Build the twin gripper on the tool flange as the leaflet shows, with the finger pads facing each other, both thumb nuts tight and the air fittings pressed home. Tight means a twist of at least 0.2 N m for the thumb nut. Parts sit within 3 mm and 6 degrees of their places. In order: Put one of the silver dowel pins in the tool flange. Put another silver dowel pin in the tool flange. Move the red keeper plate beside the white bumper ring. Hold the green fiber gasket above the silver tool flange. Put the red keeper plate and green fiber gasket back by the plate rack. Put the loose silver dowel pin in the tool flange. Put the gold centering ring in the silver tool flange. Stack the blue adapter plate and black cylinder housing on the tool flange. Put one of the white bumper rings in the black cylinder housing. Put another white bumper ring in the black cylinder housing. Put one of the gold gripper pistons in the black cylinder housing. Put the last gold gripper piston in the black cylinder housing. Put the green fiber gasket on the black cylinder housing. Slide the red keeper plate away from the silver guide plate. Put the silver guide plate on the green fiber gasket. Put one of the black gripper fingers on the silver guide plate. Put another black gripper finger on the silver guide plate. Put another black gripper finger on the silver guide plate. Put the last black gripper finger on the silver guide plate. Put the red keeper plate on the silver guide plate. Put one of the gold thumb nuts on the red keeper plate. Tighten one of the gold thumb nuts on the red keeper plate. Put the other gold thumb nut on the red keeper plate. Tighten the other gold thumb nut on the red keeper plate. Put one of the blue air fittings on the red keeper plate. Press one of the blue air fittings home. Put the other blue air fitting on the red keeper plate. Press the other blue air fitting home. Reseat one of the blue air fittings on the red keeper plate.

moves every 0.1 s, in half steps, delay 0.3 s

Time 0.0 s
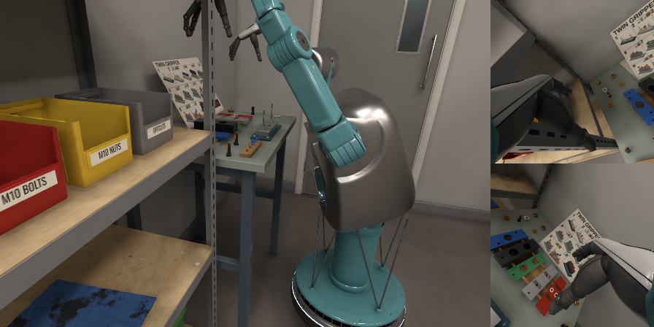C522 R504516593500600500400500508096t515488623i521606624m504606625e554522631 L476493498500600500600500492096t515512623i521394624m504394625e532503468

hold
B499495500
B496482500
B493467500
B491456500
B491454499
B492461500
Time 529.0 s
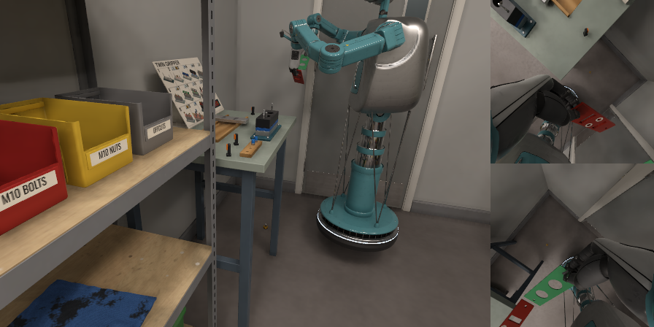C522 R595519746474562426521578559000t515541623i525548625m506550625e665491795 L568533659528554579518416551000t512459623i524449625m508446625e588513575

R506562475510498497500 L520554486492498502500t509470485m501515492
R507562477510498497500 L520554486490498503500
R504562476510496497500 L517556485490496503500t510471485i495516492
R504562476510496497500 L518556487492496502500i495519491m504512494
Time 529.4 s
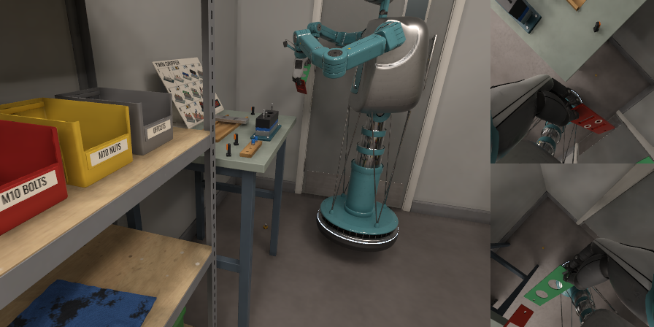C522 R596533740477568430521573565000t515541623i525548625m506550625e663495794 L572545656526560576518420557000t510459623i525449625m504446626e591517571

R504562476510496497500 L516554488492496502500
R507562477510498497500 L516554488490498503500i493514493m503514493
R507564477510498497500 L517554490490498503500m501516491
R504564476508498498500 L517554490493496503500
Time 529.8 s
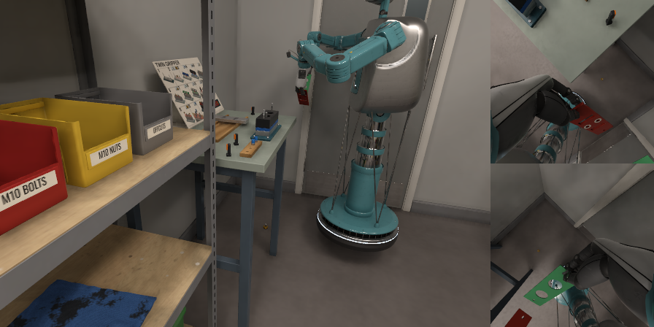C522 R597547735480574435521568571000t515541623i525548625m506550625e658499793 L576557653523565572518424563000t512459623i527449625m503446626e594521569

R504564476508498498500 L514556489493496503500t510471485i494516492
R507564477510496497500t504531483i493482490m499486492e473526484 L514556489490496503500i494516492m498518489
R506562480510496497500 L515556490490496503500i495518491m497519489
R504562480510498497500 L515556490492498502500i498521489m497517490
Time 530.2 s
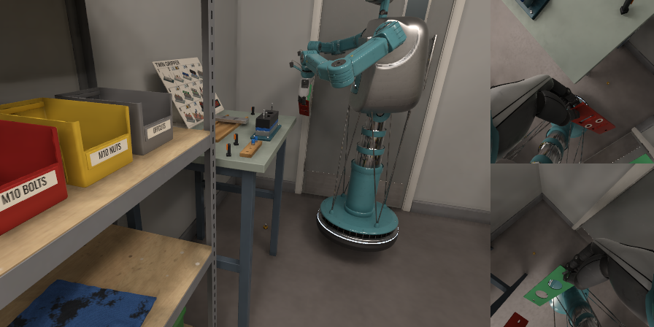C522 R598563730483579441520562576000t515541623i525548625m506550625e652508789 L579571650519571568518430569000t513458623i524448625m508445626e598527567

R507562479510498497500 L515554490492498502500i497520490
R507562479510498497500 L515556490490496503500i496519491m500515492
R506564480510498497500 L516556492490496503500
R506564480510496497500 L514556493493496503500
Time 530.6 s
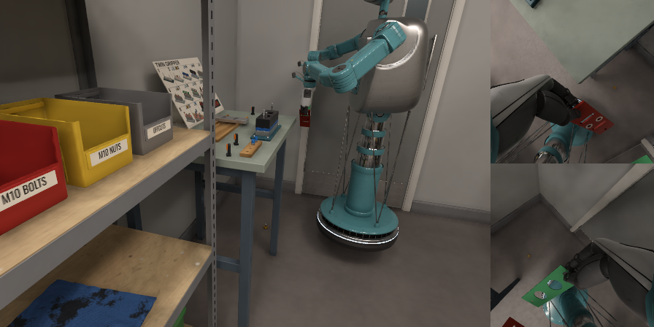C522 R599575726486583446520556580000t515541623i524548625m506550625e648512786 L582582648517575563518434573000t515459623i523448625m505447625e600530568

R505564478510496497500 L514556491493498503500t505470485i497521489m502511493
R507564477510498497500e478532468 L514556491490498503500
R507564479510498497500 L513556494490496503500
R507564481508496498500 L513556496492496502500t503470485m501512493
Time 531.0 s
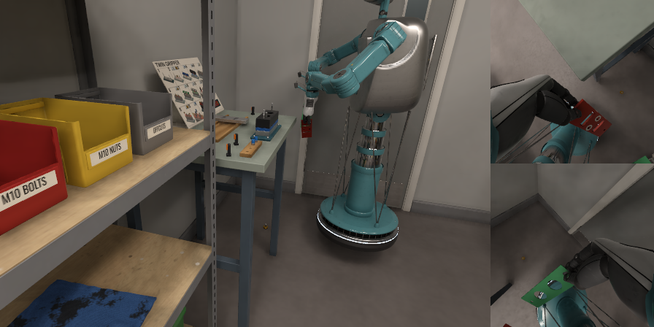C522 R601589721489587452519550585000t515541623i524548625m506550625e643520781 L585595646514580559517440578000t516459623i522446626m502449625e603535569

R507564481508496498500 L513558494492496502500
R506562480508498498500 L513558494495498503500e509516514
R506562480e510552464 L512558492496498502500m504510495
R507564481e528560466 L512558492
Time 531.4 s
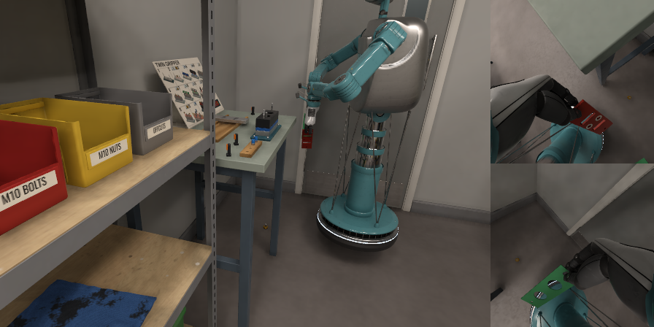C522 R602604717492590457518543588000t515541623i523548625m506550625e639528773 L588608644511584553516446583000t516459624i523447625m502448625e606540572

R507564483e532558465 L513558494t503470485m503511494
R507564481 L513558494t502471485i496520490m501514492
R507566483e526544461 L510558493
R507566483 L511558495
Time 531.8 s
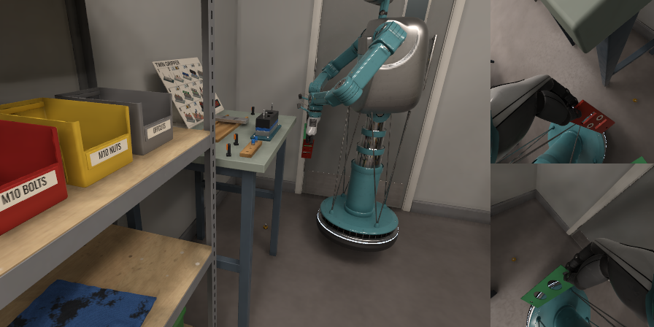C522 R604618713493591460518541590000t515541623i523548625m506550625e640539765 L591621643510585551515448584000t516459624i523447625m505447625e609544574

R509566482 L511556495m504512493
R507564483 L511558495
R507564483 L508558494
R507562483t506530484i494482491m498485491 L509554496t501471485i495519490m500515491
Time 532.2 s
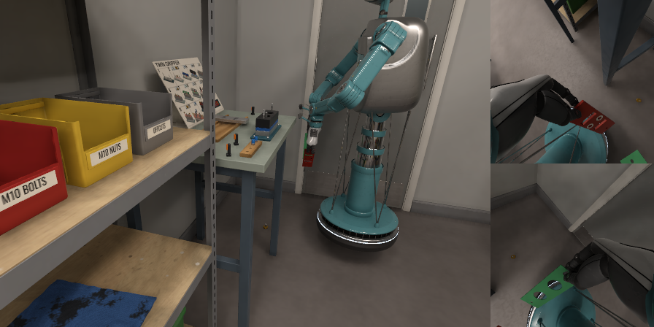C522 R605632709493591460518541590000t515541623i523548625m506550625e645548757 L593634642510585551515448584000t515459624i523448625m501448625e612548577

R506550486 L507542497e506510517
R503534492 L505530497
R501516497 L501514497i495518491
R502504499 L502504499
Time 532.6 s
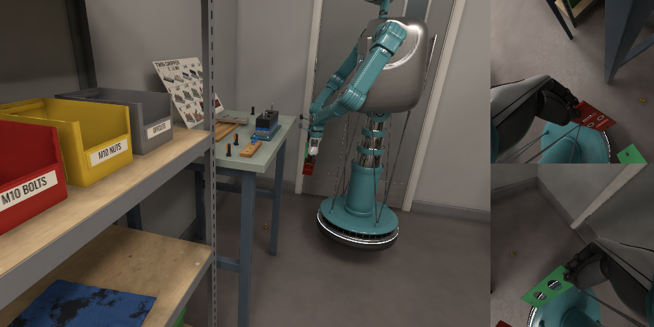C522 R607646705493591460517541590000t515541623i524548625m507550625e646554748 L595646641510585551515448584000t515459624i524448625m506447625e616552581

hold
R500500500
hold
hold
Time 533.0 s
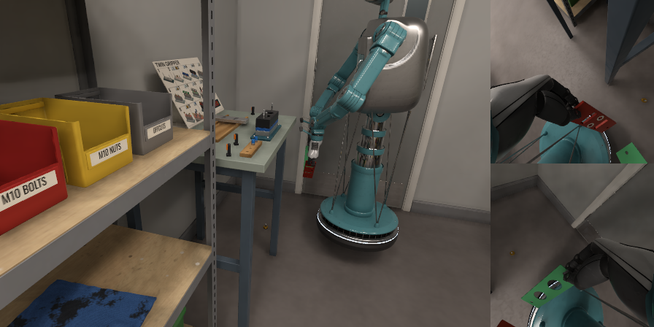C522 R607649704493591460517541590000t515541623i524548625m507550625e647555745 L596649640510585551515448584000t515459624i523448625m504447625e617553583

L499498503
hold
hold
L500500500
B500496502
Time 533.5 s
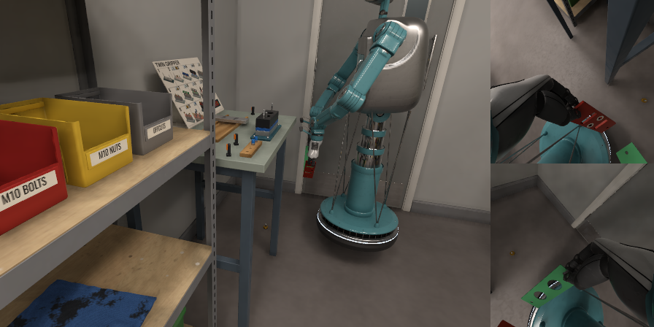C522 R607649704493591460517541590000t515541623i524548625m507550625e647555745 L596649641510585551515448584000t515459624i523448625m504447625e617553583

B501487508
B503474516
B504461523
B505451529
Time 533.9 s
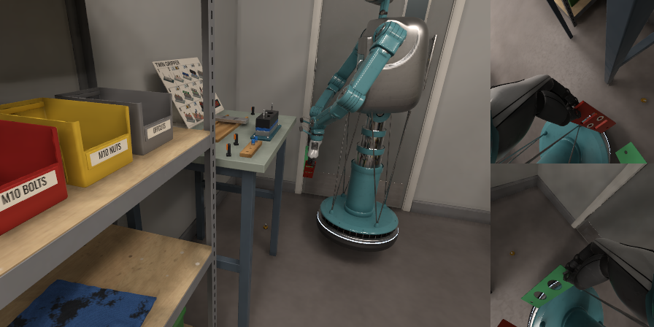C522 R607649705493591460517541590000t515541623i524548625m507550625e647555745 L596649641510585551515448584000t515459624i523448625m504447625e617553584

B506444533
B506441535
B506441536
B506443534
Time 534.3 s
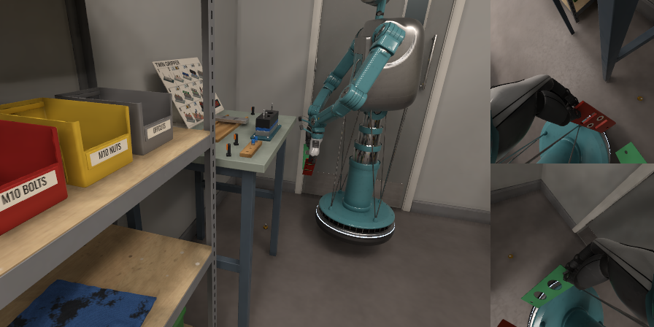C522 R605649718496591459510541591000t515541623i524548625m507550625e640555764 L599649654506585552508448585000t515459624i523448625m504447625e626553601

B506448531
B505456527
B503466521
Rm497484490 B502479513
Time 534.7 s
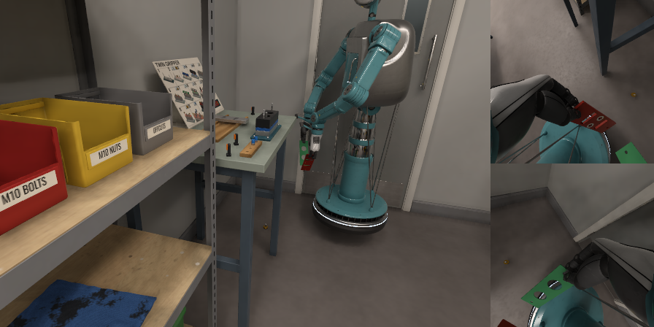C522 R601649734500591459501541591000t515541623i524548625m507550625e633555781 L601649669501585552500448585000t515459624i523448625m504447625e632553617

B501491506
B503495506
B508491514
B514482526
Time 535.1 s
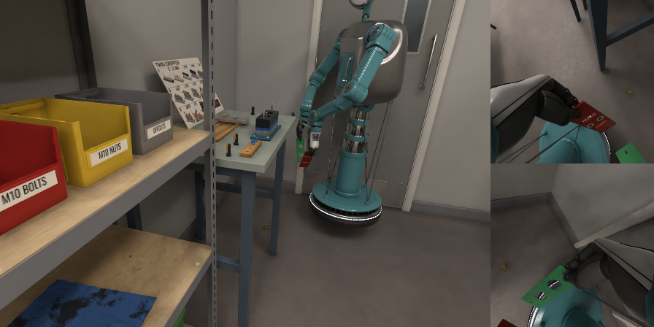C522 R598649745503591459495541591000t515541623i524548625m507550625e626555793 L602649680497586552494448585000t515459624i523448625m504447625e636553630

B521472538
B527465548
B532460556
B535456562
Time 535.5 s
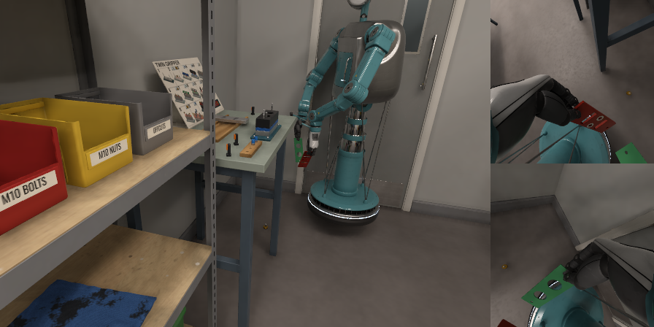C522 R593649745504591459491541591000t515541623i524548625m506550625e619555795 L600649681495585552490448585000t515459624i523448625m504447625e637553632

B538453567
Lt501471486i495519490m500516490 B541451571
B542450573
B541451572
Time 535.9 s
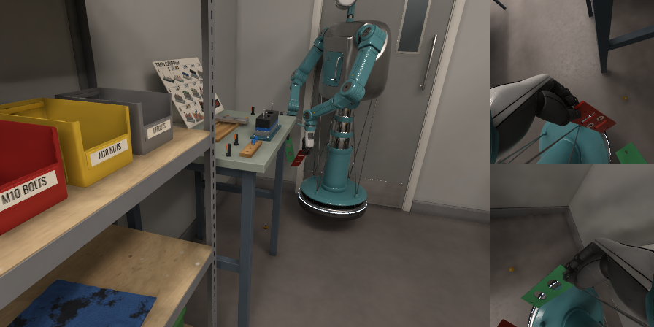C522 R574649746511591461475541588000t515541623i524548625m506550625e591555799 L592649684486585550476448582000t515459624i523448625m504447625e636553642

Li495516491 B539453569
B537456564
B533460558
B528465551
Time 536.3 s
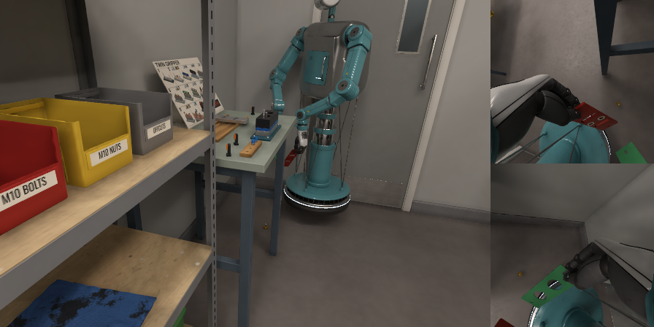C522 R549649742520591464456541580000t515541623i524548625m506550625e554555798 L581649685475586546458448575000t514460624i524450624m507447625e634553655

B523471542
Lt504470485i496516492 B517478531
B511485520
B505493509
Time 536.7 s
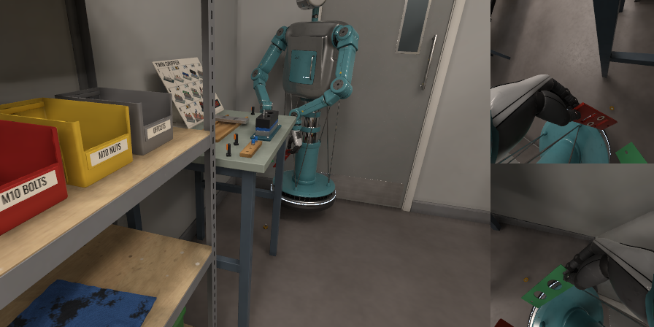C522 R530649734526591469442541571000t515541623i524548625m506550625e525555790 L572649685467586540445448566000t513460624i522450624m507447625e629553664

Li494513493
hold
Lt505470485i493511494m497517489
hold
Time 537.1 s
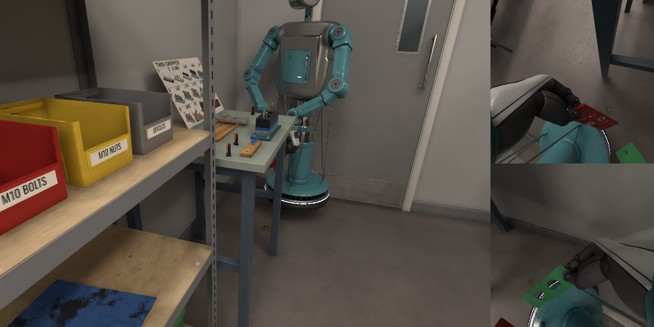C522 R524649731528591470438541567000t515541623i524548625m506550625e514555786 L568649684465586538441448562000t513460624i526451624m508447625e627553667

hold
Lt507470485i498518491m498516490
Li500520490
hold
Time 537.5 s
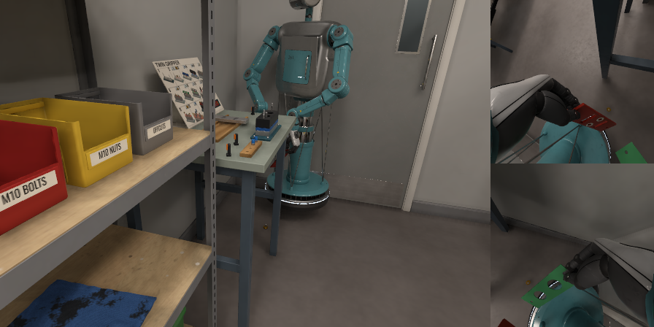C522 R524649731528591470438541567000t515541623i524548625m506550625e515555786 L569649684465586538441448562000t512460624i521449624m506447625e627553667

Li497518491
hold
L500500500i497516492
R500506500e507510505 L500506500e505512506
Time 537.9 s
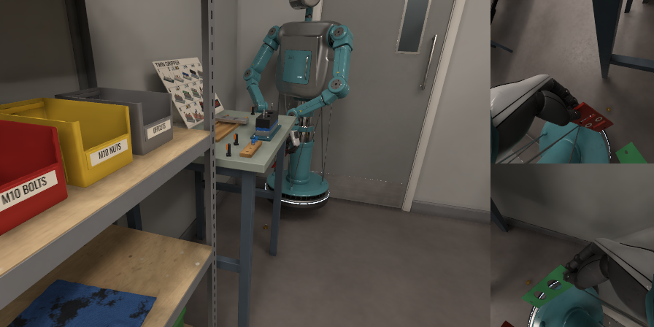C522 R524649731528591470438541567000t515541623i524548625m506550625e515555786 L569649684465585538441448562000t513460624i522449624m507447624e627553667

R500514500e513524509 L501514502e512524512
R501522502e514534511 L503520501e515534513
R501528502e512540512 L500526500e512540512
R502536499e511548510 L500536500e511548510
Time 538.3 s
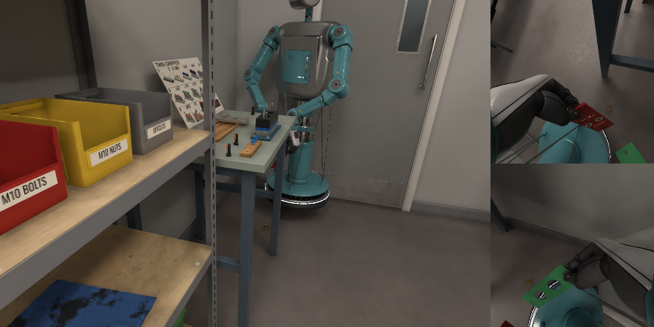C522 R524650731528591470438541567000t515541623i524548625m506550625e516557787 L569650684465586538441448562000t513460624i522449625m507447624e628556669

R500542500500500500500e511554508 L500542500e510554511
R501548502e514556506 L501548502e509556514
R500552500e517554503 L501552502e505554515
R501548502e512550503 L500548500e503550512
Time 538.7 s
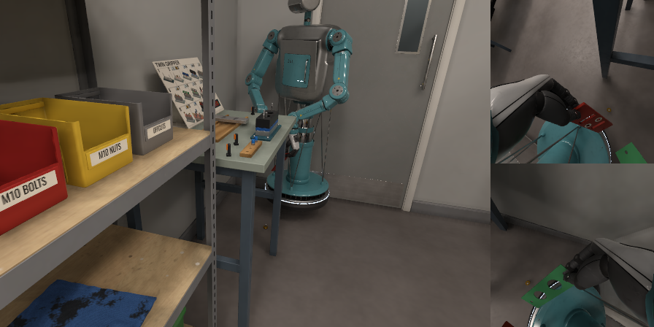C522 R524656731528591470438541567000t515541623i524548625m506550625e518564789 L569656684465585538441448562000t513460624i522449625m507447624e630563671

R500540500i494483491m498483489e506546504 L500540500e505548506
R500538500e504546505 L500538500e506546504
R500540500e506548504 L500540500502500499500t507469485m497517490e504546505
R502538499e504546505 L501538502e506546504
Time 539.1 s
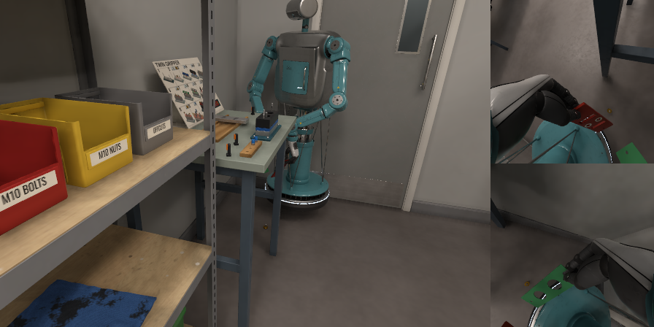C522 R524667731529591471438541567000t515541623i524548625m506550625e521576790 L569667684465586538441448562000t513460624i522449625m507447624e631574674

R503540501e504546505 L501538502e506546504
R501540502e504546505 L502538499e505546502
R500542500e505546502 L500542500e504546505
R500542500e505546502 L500540500e504546505
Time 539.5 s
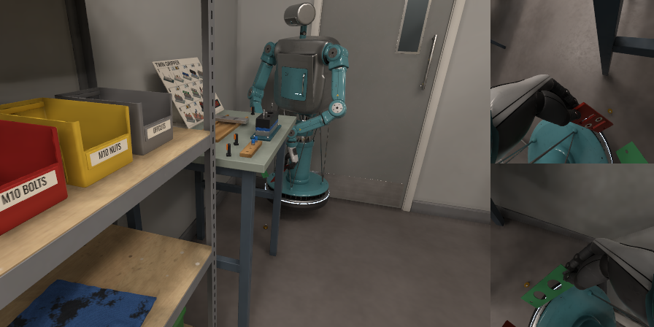C522 R524675731529591471438541567000t515541623i524548625m506550625e522586791 L569676685465585539441448561000t514460624i522449625m507447624e632585675

R500540500e504546503 L500538500e504546503
R500538500e504546503 L500538500e505546502
R500540500502500499500e505546502 L500542500e504546505
R500542500e505546502 L501540502e503546505
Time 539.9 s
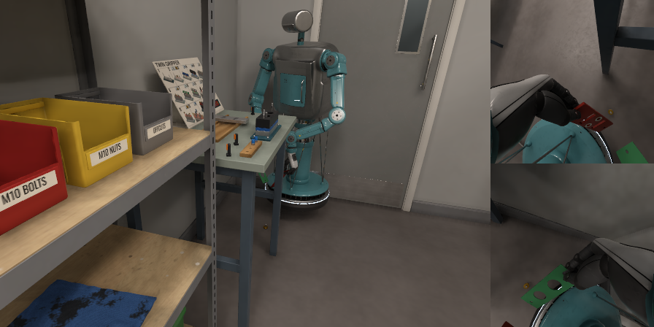C522 R525686731529591471438541567000t515541623i524548625m506550625e523599792 L569685685465585539441448561000t514460624i521449625m507448624e634597676

R500540500e504546505 L500538500e504544505
R500540500e506546504 L500542500e503546505
R500540500e504546505 L500542500e503546505
R502542499e506546504 L500542500e503546505
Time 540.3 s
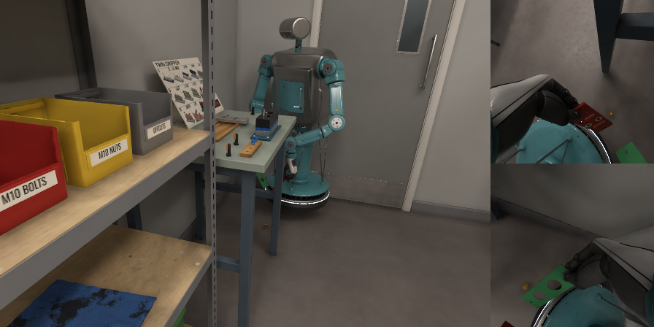C522 R525694731529591471438541567000t515541623i524548625m506550625e524606792 L569693685465585539440448561000t514460624i521449625m507448624e634605677

R500544500e508546503 L500542500e503546505
R501544502e508544503 L501542502t508469484e502546508
R500540500e506542504 L500538500e503544507
R499538498e506542504 L500538500e503542505
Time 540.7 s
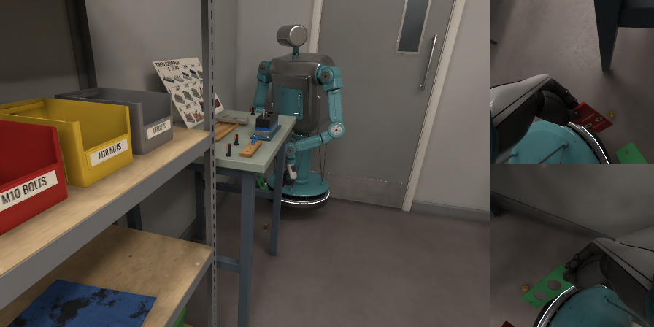C522 R525702731529591471438541567000t515541623i524548625m506550625e525616793 L569703684465585539440448561000t514460624i521449625m507448624e635615678

R500542500e510542502 L500540500e502542508
R500540500e510542502 L500540500e501542511
R500540500e510542502 L500540500e501542511
R500540500498500501500e510542502 L500540500e503542510
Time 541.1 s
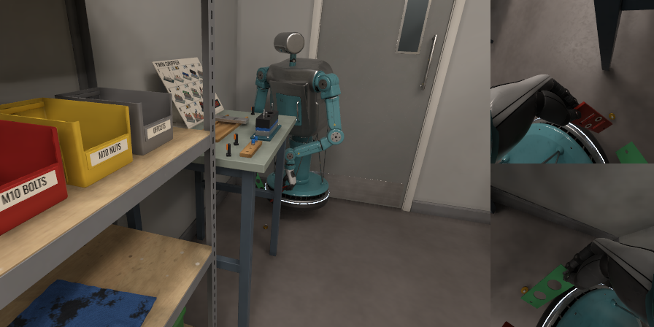C522 R525712731529591471438541567000t515541623i524548625m506550625e527626793 L569712684465585539441448561000t514460624i522449625m507448624e635624679

R500540500e512542503 L499538498e502542513
R500540500e515540499 L500540500e501542515
R499538498e517540498 L500538500e501540515
R499534498e518538500 L497534499498500501500e502540517
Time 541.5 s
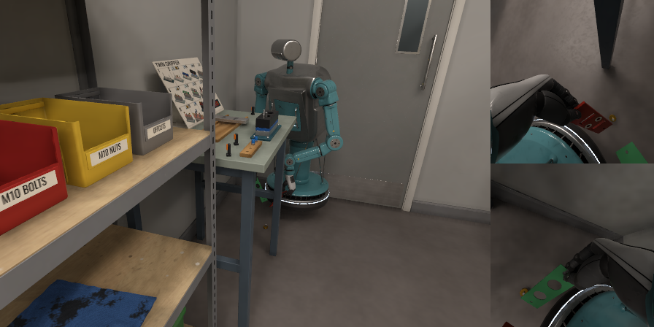C522 R525721731529591471438541567000t515541623i524548625m506550625e529635793 L569721684465585539441448561000t514460624i522449625m507448624e636633681

R500530500e519538502 L497530499e504538518
R499524498e521530501 L500524500e503530521
R499516498e523518498 L499516498e501518524
R499508498499500503500e523506498 Le499508525
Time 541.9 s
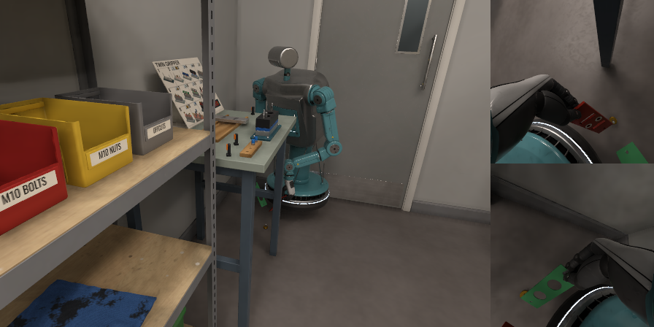C522 R524730731529591471438541567000t515541623i524548625m506550625e533646794 L569730684465586538441448562000t515460624i522449625m507448624e636644686

L499502498
hold
hold
hold
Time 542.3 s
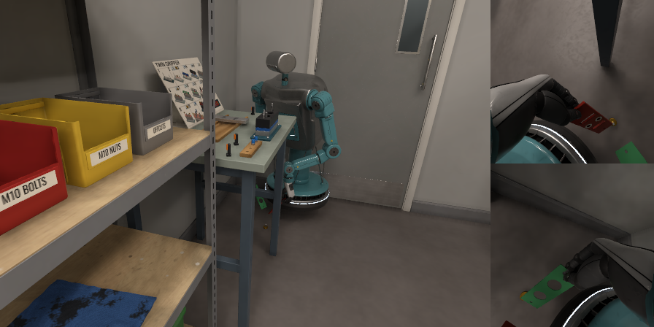C522 R524732731528591470438541567000t515541623i524548625m506550625e537648793 L569732684465586538441448562000t515460624i522449625m507448624e636647690

R498500496501494502500 L505502497
R497500488500486504500e482504495 L507504492
R494502483501478506500e470504492 L511506486
R494504478499472507500 L513508481
